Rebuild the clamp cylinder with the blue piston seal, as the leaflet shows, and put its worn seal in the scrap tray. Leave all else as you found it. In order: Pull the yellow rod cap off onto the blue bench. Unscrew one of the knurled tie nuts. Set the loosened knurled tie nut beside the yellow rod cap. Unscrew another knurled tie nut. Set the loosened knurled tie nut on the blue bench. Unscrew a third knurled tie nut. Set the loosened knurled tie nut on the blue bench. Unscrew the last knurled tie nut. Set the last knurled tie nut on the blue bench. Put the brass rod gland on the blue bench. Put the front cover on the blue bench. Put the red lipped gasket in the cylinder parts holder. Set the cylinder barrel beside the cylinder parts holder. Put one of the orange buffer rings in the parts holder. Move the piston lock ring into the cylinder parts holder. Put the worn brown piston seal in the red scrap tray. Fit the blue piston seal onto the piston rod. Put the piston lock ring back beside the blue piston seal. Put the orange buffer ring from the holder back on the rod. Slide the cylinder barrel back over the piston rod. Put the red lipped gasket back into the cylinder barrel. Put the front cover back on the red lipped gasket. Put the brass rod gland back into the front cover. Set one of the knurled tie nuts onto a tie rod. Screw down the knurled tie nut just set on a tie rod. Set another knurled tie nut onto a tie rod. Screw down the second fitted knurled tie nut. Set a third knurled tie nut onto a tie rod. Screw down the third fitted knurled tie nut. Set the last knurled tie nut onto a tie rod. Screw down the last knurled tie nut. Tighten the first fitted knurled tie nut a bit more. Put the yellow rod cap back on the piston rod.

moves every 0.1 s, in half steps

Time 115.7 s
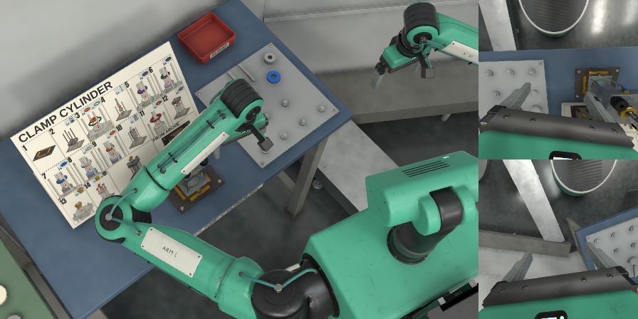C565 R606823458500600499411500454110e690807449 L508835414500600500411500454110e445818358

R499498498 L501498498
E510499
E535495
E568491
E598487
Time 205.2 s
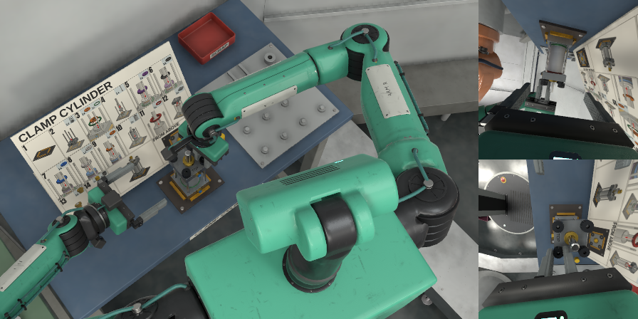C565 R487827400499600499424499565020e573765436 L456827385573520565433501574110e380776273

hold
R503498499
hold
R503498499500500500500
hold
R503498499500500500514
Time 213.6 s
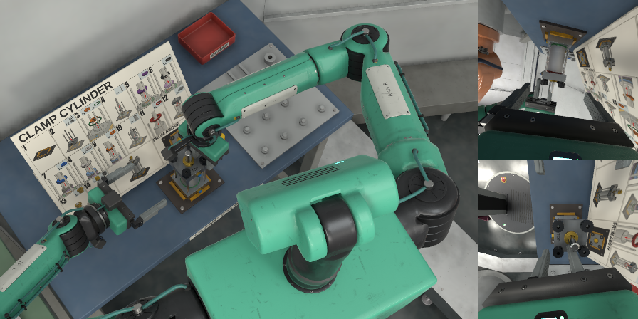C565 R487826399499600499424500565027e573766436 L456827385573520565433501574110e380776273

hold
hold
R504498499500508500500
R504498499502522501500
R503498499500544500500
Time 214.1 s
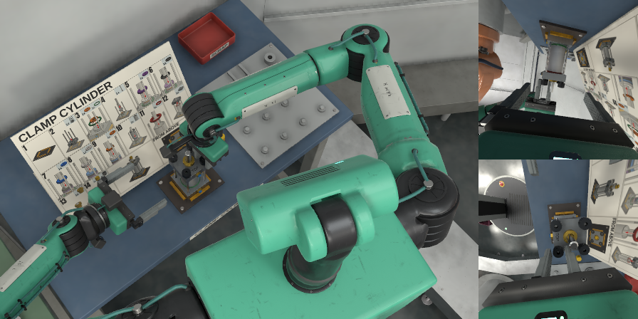C565 R487826400499600500432499573027e574766436 L456827385573520565433501574110e380776273

R503498499500568500500
R503498499500590500500
R503500499499604502500
R503500499499612502500
R503500499500614500500
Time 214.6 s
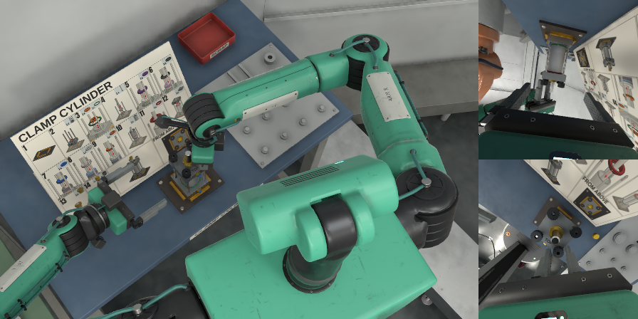C565 R488826400498600500513500599027e575772434 L456827385573520565433501574110e380776273

R503498499498614499500
R504498499498614499500
R504498499500602500500
R503498499500582500500
R503500499500550500500
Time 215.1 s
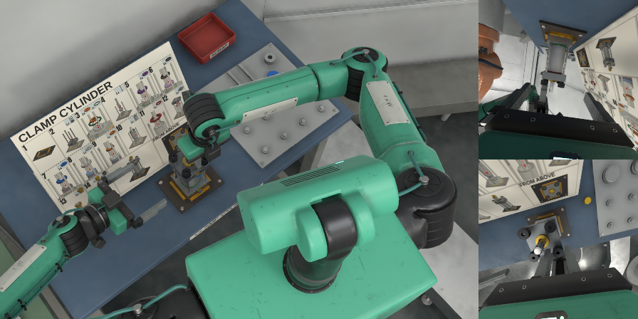C565 R488826400499600500585501552027e575780432 L456827385573520565433501574110e380776273

R502498501500520500500
hold
R503498499500500500487
hold
hold
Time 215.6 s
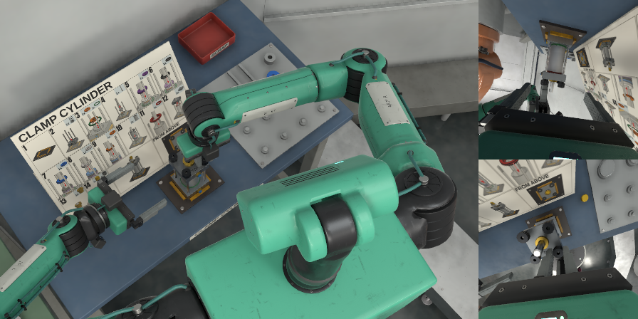C565 R488826400499600500587500548020e575780431 L456827385573520565433501574110e380776273

hold
R503500499500498500500
R503500499500478500492
R503500499502448501500
R503500499502418501500
R503500499500398500500
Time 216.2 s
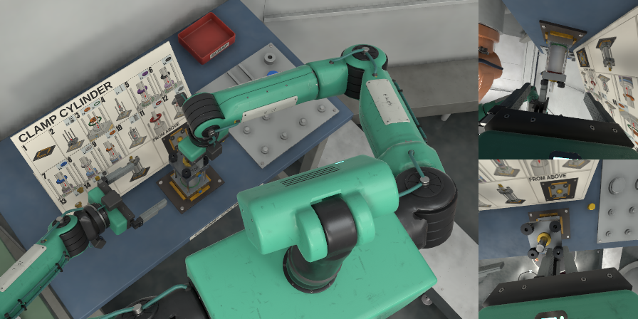C565 R488826400499600501566500575020e575778432 L456827385573520565433501574110e380776273

R503500499500388500500
R503500499502386501500
R503500499502384501500
R502500501502386501500
R502500501502388501500
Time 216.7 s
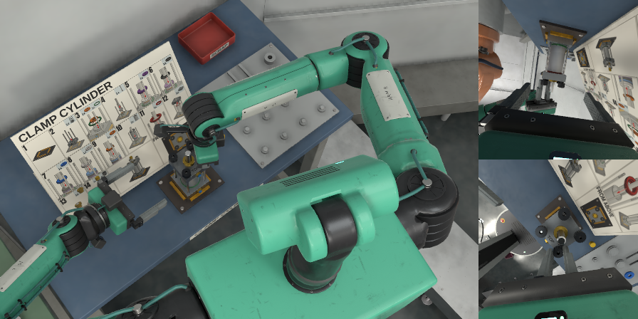C565 R487826400499600500469500595020e574770435 L456827385573520565433501574110e380776273

R502500501502394501514
R502500501502424501507
hold
R504498499500516500500
R505498497500552500500
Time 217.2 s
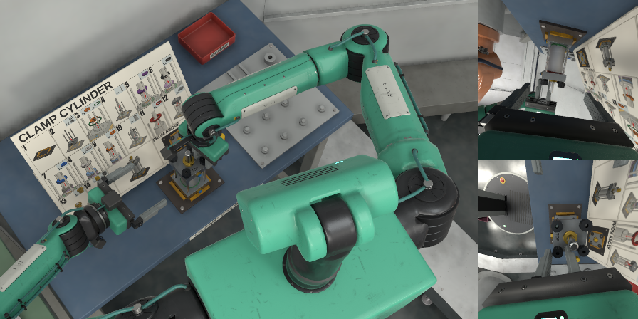C565 R487827400499600500428499570027e574767436 L456827385573520565433501574110e380776273

R504498499500582500500
R503498499499602502500e504518495
R503498499500612500500
R503498499500614500500
R503500499498614499500
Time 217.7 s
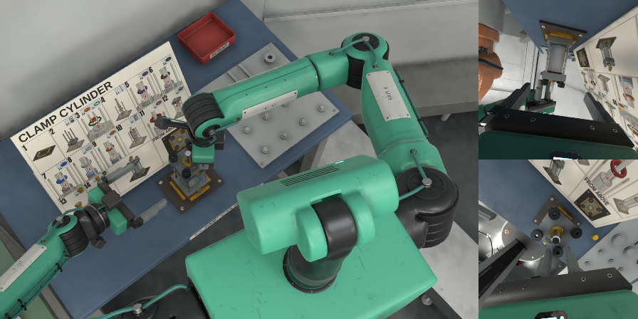C565 R488826400499600500510500600027e574772434 L456827385573520565433501574110e380776273

R503498499499614502500
R503498499500612500500
R503498499500606500500
R501498498500576500500
R503500499500534500500
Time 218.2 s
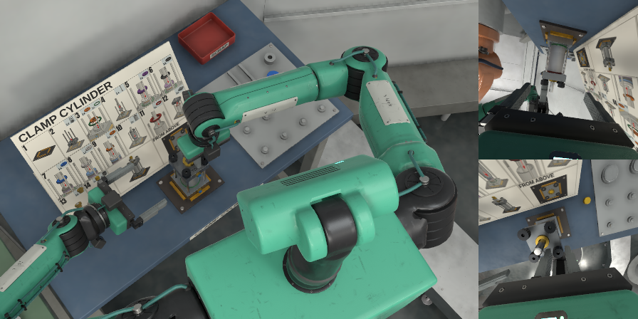C565 R488826400499600501586500552027e575780432 L456827385573520565433501574110e380776273

hold
R504498499500500500487
R503498499
hold
hold
hold
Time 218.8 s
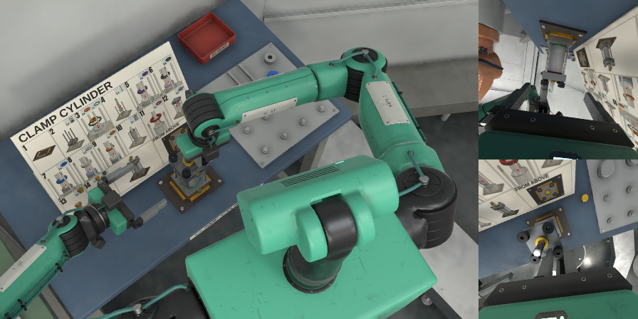C565 R488826400499600501587500549020e575780431 L456827385573520565433501574110e380776273

R503498499500478500492
R503498499500446500500
R503498499502418501500
R503498499502398501500
R503498499500388500500
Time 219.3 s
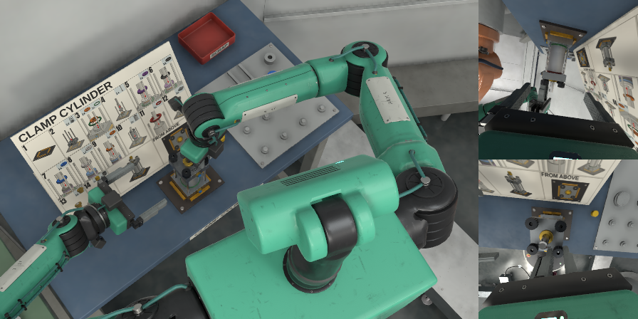C565 R488826400499600501550500587020e575775433 L456827385573520565433501574110e380776273

R503500499500386500500
R503500499502386501500
R503500499502386501500
R503500499500388500500
R503500499500392500500
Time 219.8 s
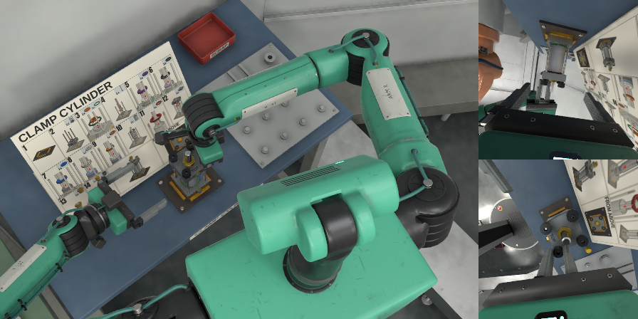C565 R487826400499600500450500587020e574768435 L456827385573520565433501574110e380776273

R503496499502424501500
R503494499
R503492499500492500500
hold
hold
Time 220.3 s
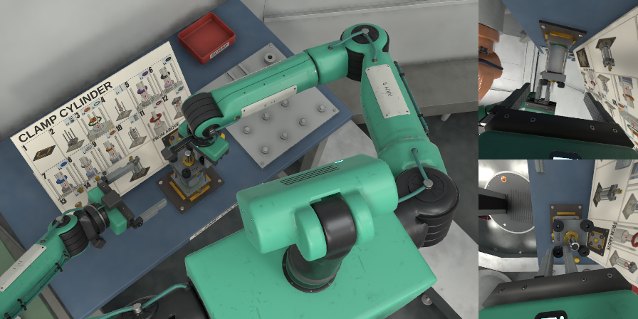C565 R487826400499600499424500565020e573766436 L456827385573520565433501574110e380776273

R503498499
hold
hold
hold
hold
R503498499500500500514
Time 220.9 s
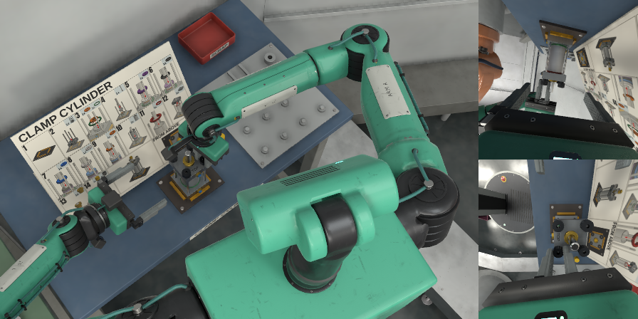C565 R487826400499600499424499565020e573766436 L456827385573520565433501574110e380776273

R503498499500500500507
hold
hold
R504498499500506500500
R504498499499518502500
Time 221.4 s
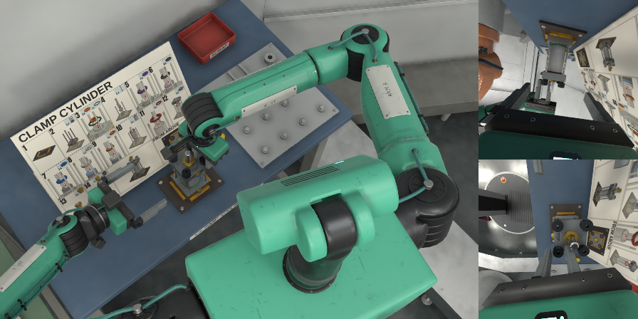C565 R487826400499600499426500567027e573766436 L456827385573520565433501574110e380776273

R504500499499540502500
R503500499500564500500
R503498499500586500500
R503498497500602500500
R505498497500610500500
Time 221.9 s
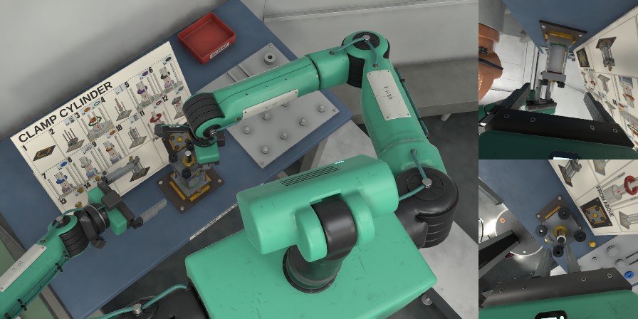C565 R488826400499600500488500599027e574770435 L456827385573520565433501574110e380776273

R503500499500614500500
R503500499500614500500
R503500499500614500500
R502498501500604500500
R499498502499586502500
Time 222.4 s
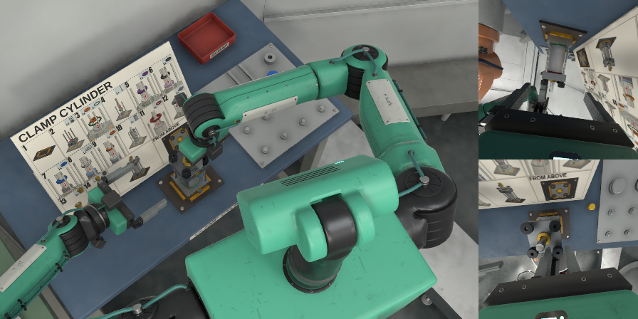C565 R488826400499600501577500564027e575778432 L456827385573520565433501574110e380776273

R500500500500558500500
R503500499500526500500
R503498499500506500500
hold
R503498499500500500487
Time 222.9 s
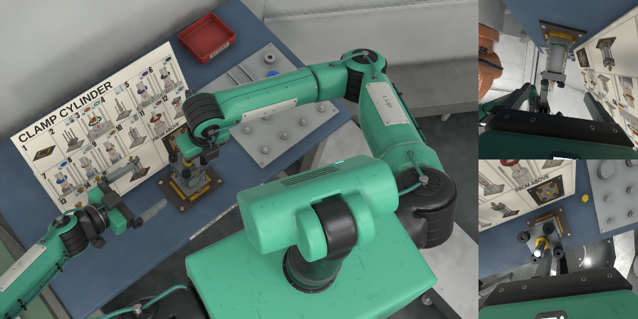C565 R488826400499600501587500549027e575781431 L456827385573520565433501574110e380776273

hold
hold
hold
R503500499500482500500
R503500499500454500492
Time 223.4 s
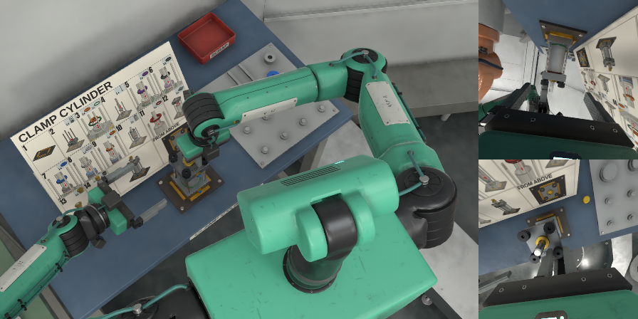C565 R488826400499600501583500556020e575780431 L456827385573520565433501574110e380776273

R503500499500424500500
R503500499502400501500
R503500499502390501500
R502500501500386500500
R504500501500386500500
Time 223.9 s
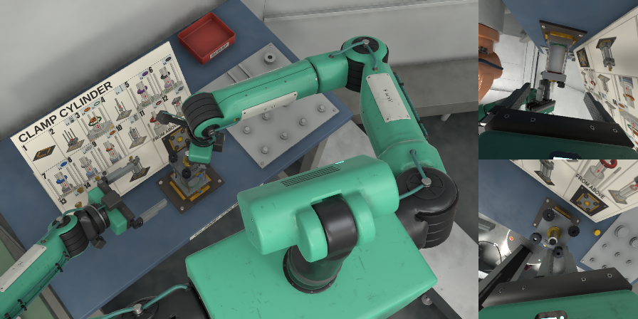C565 R487826400499600500504500600020e574773434 L456827385573520565433501574110e380776273

R504498501502386501500
R504498501502388501500
R504498501502392501500
R504500501502418501515
R504500501502458501507
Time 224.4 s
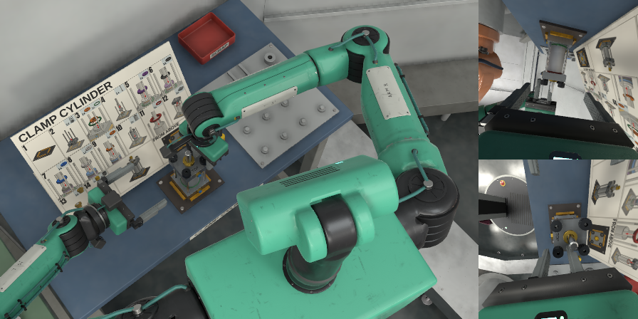C565 R487827400499600499425500567033e574767436 L456827385573520565433501574110e380776273

R502498501
hold
R503496499500518500500
R503498499500546500500
R503498499500576500500
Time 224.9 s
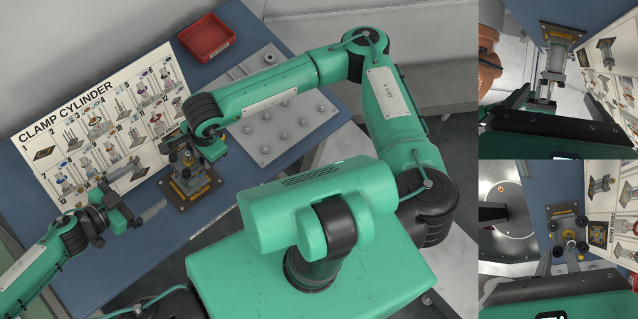C565 R487826400499600500440499580027e574767436 L456827385573520565433501574110e380776273

R503500499500600500500
R503500497500610500500e502522494
R503498499499614502500
R503498499499614502500
R504498499500616500500
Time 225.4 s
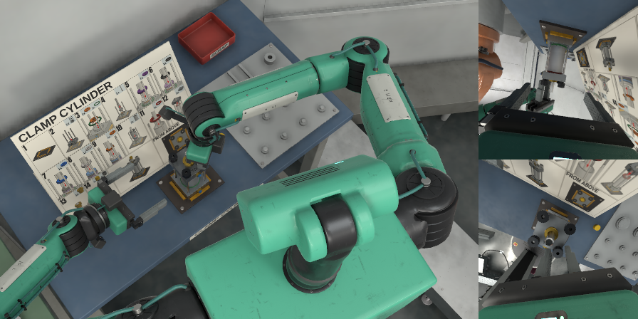C565 R488826400498600500536500593027e575774434 L456827385573520565433501574110e380776273

R503500497500612500500
R503500497498608499500
R503500499500582500500
R503500499500542500500
hold
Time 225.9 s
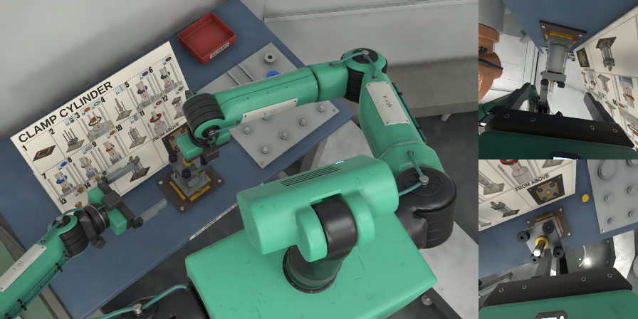C565 R488826400499600501588501548027e575780431 L456827385573520565433501574110e380776273

hold
R503498499500498500487
hold
hold
hold
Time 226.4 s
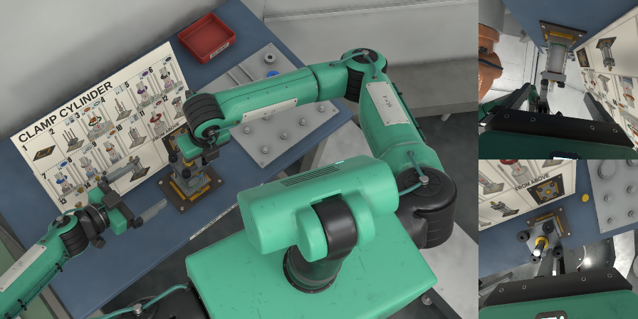C565 R488826400499600500587501549020e575780431 L456827385573520565433501574110e380776273

R503498499500484500500
R504498499500454500492
R504498499502424501500
R504498499502402501500
R503498499502390501500
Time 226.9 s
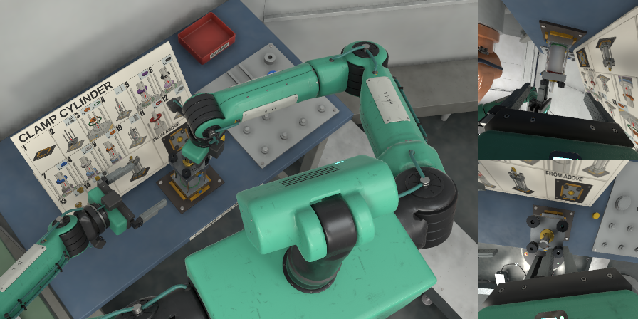C565 R488826400499600501544500590020e575776433 L456827385573520565433501574110e380776273

R503498499500386500500
R503498499500386500500
R502498501502386501500
R502498501502388501500
R503498499500390500500
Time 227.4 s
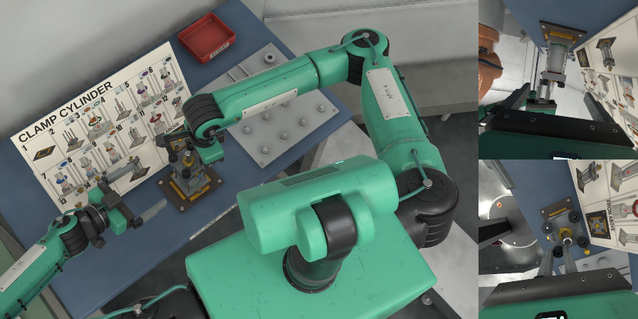C565 R487826400498600500445499584020e574769435 L456827385573520565433501574110e380776273

R503496499500416500500
R503494499500458500500
R503492499
hold
hold
hold
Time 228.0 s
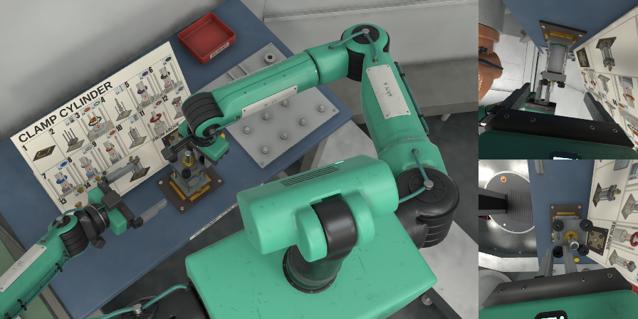C565 R487825399499600500424499565020e573766436 L456827385573520565433501574110e380776273

R503494499
R503490499
R504486499
R504486499
R504486499
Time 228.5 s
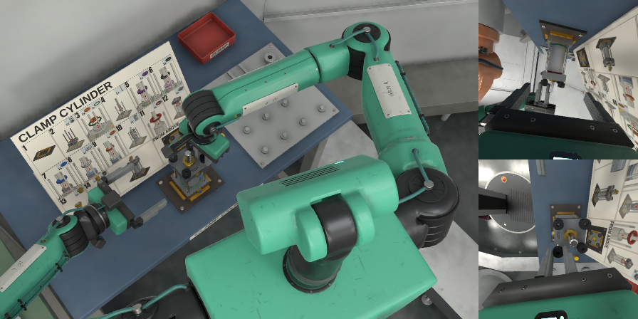C565 R488823400499600500424499565020e574765436 L456827385573520565433501574110e380776273

R503486499
R503478499
R502470501
R504460506500504500500
R509456510500508500500
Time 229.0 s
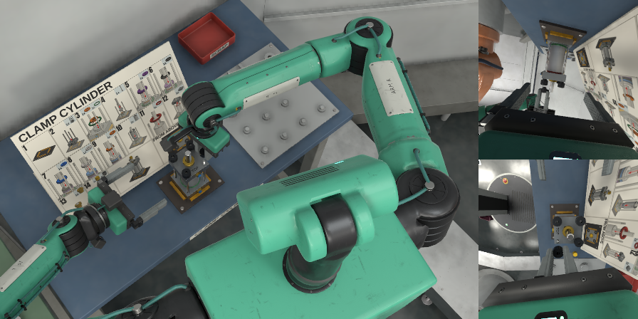C565 R488816400499600500426499567020e574761437 L456827385573520565433501574110e380776273

R511468512500520500500
R512486515500532500500
R515498518500538500500
R518500521500538500500
R520500522500538500500
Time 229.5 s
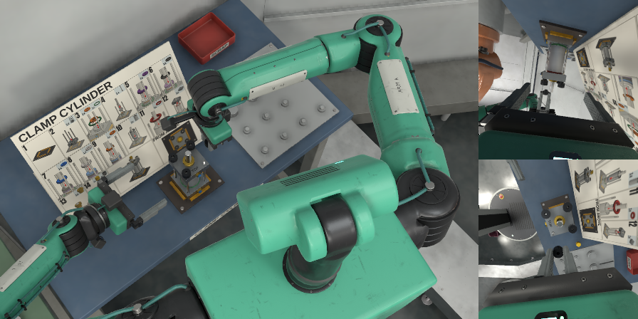C565 R491813405499600500448500586020e578760438 L456827385573520565433501574110e380776273

R520498522500538500500
R518498521500538500500
R516498522500538500500e523496501
R515500524500538500500
R517498525499538502500
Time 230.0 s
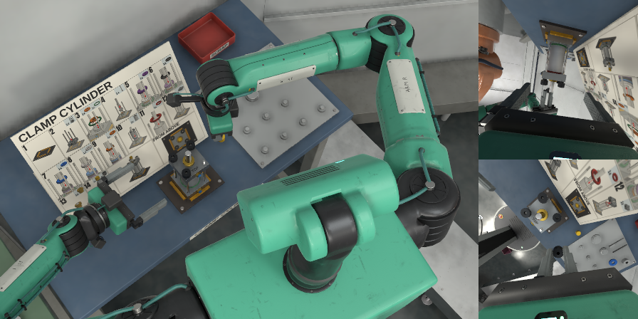C565 R495813412499600500481500598020e584760438 L456827385573520565433501574110e380776273

R517500525500538500500
R517500525500538500500
R516504522500538500500
R516504522500538500500
R514506520500538500500
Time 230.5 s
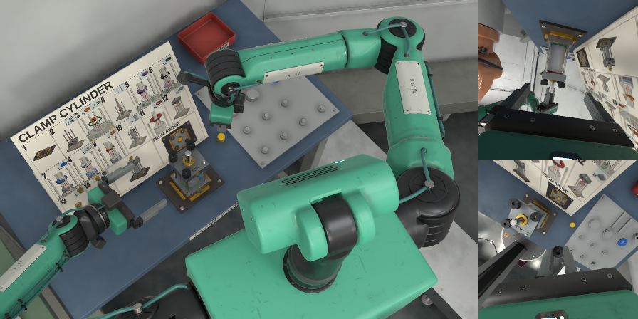C565 R499814418499600500516500599020e590761437 L456827385573520565433501574110e380776273

R511506517502538501500
R510508514502540501500
R510512514500540500500
R513530517500538500500
R513548519500538500500
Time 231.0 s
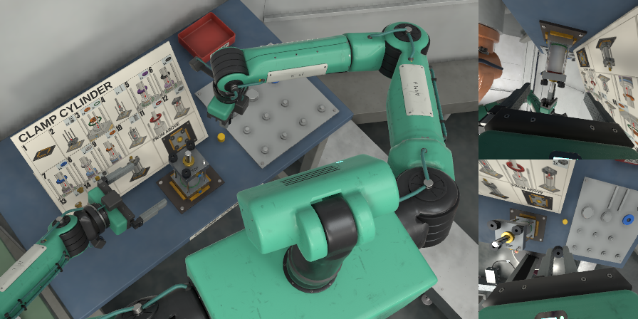C565 R501820423499600501550500586020e593764436 L456827385573520565433501574110e380776273

R511566518500538500500
R508576515499538502500
R504580512500538500500
R501580509500536500500
R500578506502522501500
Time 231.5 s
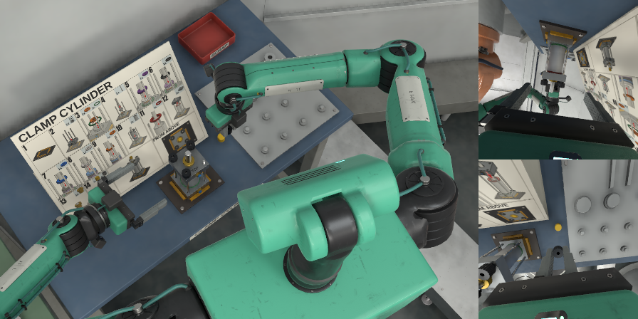C565 R502840427499600500576500565020e595775433 L456827385573520565433501574110e380776273

R501576504502510501500e493530489
R502572501e492526491
R503562499
R503546499
R501532496
